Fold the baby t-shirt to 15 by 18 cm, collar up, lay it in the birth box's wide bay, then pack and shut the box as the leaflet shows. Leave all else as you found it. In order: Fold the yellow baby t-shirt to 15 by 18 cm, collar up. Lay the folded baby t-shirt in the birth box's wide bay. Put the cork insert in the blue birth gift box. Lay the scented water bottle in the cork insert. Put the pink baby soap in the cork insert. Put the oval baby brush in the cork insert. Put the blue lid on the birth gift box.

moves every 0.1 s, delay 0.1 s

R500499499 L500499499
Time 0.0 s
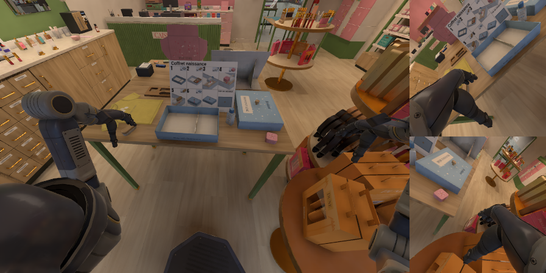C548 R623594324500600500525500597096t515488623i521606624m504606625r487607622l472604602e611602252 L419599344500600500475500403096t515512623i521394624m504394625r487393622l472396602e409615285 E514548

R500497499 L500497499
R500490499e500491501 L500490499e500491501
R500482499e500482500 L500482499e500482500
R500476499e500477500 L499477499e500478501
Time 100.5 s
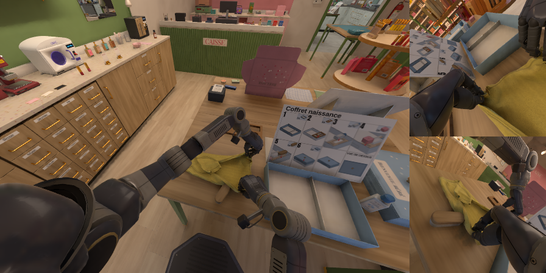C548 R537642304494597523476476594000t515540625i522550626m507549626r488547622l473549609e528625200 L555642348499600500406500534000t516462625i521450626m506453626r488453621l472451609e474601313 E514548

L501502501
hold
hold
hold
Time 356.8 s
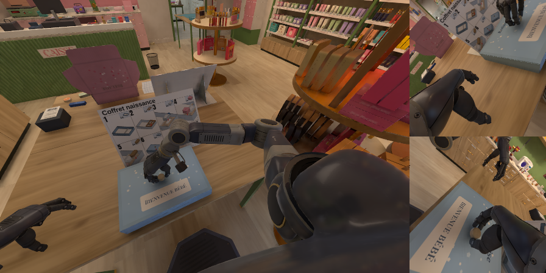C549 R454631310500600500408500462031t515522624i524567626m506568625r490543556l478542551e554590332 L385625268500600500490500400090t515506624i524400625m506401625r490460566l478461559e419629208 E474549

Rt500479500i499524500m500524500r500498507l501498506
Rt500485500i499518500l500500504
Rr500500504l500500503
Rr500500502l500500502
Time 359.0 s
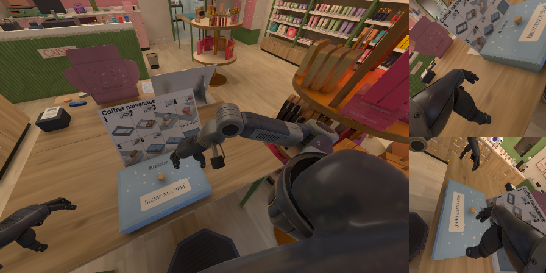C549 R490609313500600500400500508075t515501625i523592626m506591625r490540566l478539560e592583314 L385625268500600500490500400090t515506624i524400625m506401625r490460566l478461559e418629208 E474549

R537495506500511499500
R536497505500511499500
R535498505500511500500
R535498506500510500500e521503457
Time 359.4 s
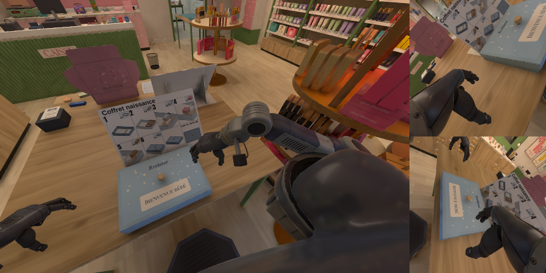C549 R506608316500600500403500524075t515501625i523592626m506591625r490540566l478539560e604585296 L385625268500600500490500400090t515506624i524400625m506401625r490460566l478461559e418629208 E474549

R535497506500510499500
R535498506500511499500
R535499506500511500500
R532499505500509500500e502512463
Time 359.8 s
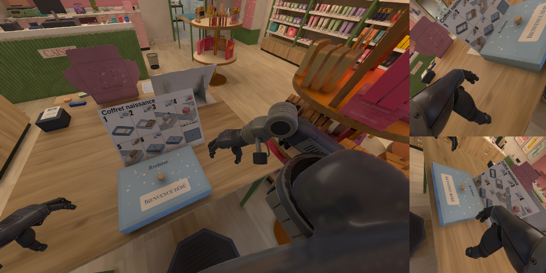C549 R521607319500600500408500540075t515501625i523592626m506591625r490540566l478539560e610588277 L385625268500600500490500400090t515506624i524400625m506401625r490460566l478461559e418629208 E474549

R529499505500508499500e492524475
R522499505500506499500e485532488
R515501503500505500500e484530496
R507501501e489519500
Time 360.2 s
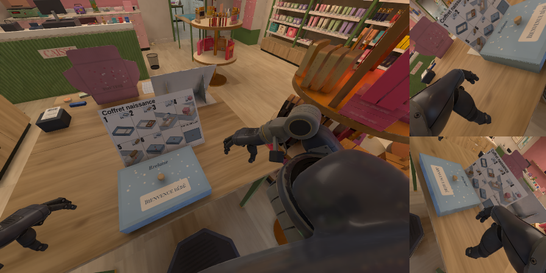C549 R532607321500600501413500550075t515501625i523592626m506591625r490540566l478539560e604600269 L385625268500600500490500400090t515506624i524400625m506401625r490460566l478461559e418629208 E474549

R502500500e496506502
R501500499500500499500e499499502
hold
hold
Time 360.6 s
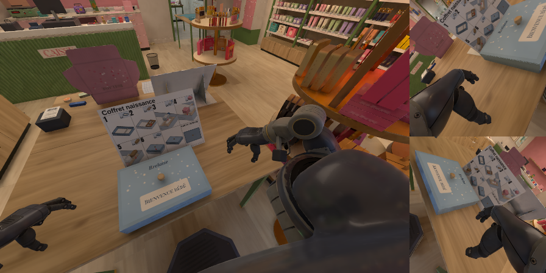C549 R534607322501600500414500551075t515501625i523592626m506591625r490540566l478539560e603602269 L385625268500600500490500400090t515506624i524400625m506401625r490460566l478461559e418629208 E474549

R500499499
hold
hold
hold
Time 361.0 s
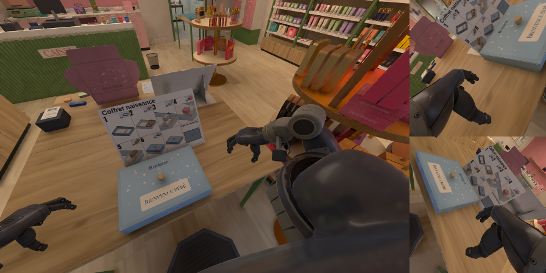C549 R534607322501600500414500551075t515501625i523592626m506591625r490540566l478539560e603601269 L385625268500600500490500400090t515506624i524400625m506401625r490460566l478461559e418629208 E474549

hold
hold
hold
hold
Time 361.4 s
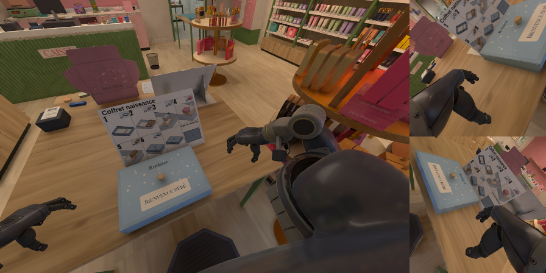C549 R534607322501600500414500551075t515501625i523592626m506591625r490540566l478539560e603601269 L385625268500600500490500400090t515506624i524400625m506401625r490460566l478461559e418629208 E474549

done
